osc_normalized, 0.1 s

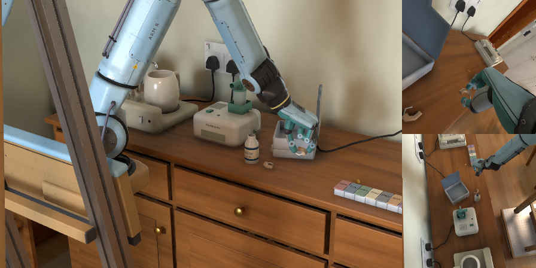R 658 -346 947, 0 0 -100, 54 -84 0, 12, tips 15 29 124, 16 66 125, 6 45 63, -10 42 56, -22 42 51. Camera -698 -1053 1641, 73 56 -39, 60 -80 -3

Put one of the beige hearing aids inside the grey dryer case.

[0.109, 0.095, 0.005, 0.000, 0.000, 0.006, 1.00, 0.000, 0.000, 0.000, 0.000, 0.000, 0.000, 0.000, 0.000, 0.000, 0.000, 0.000, 0.000, 0.000, 0.000, 0.000]
